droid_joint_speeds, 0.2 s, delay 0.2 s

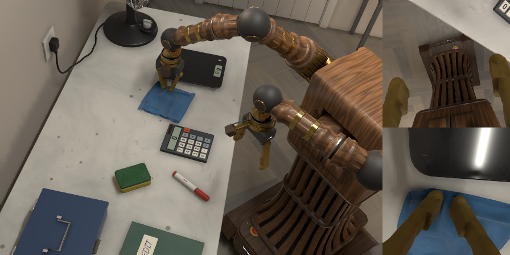R joints 134 6 -47 97 39 -51 79, 398 -510 757, 0 0 -100, -57 82 0, 12. L joints 120 1 86 75 119 95 -106, 425 -62 920, 0 0 -100, 0 -100 0, 100. Torso joints 166. Camera 1096 444 1965, -42 -48 -77, -82 56 10

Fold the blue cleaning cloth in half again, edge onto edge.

[0.00, 0.00, 0.00, 0.00, 0.00, 0.00, 0.00, 0.76, 0.00, 0.00, 0.00, 0.00, 0.00, 0.00, 0.00, 0.00, 0.000]
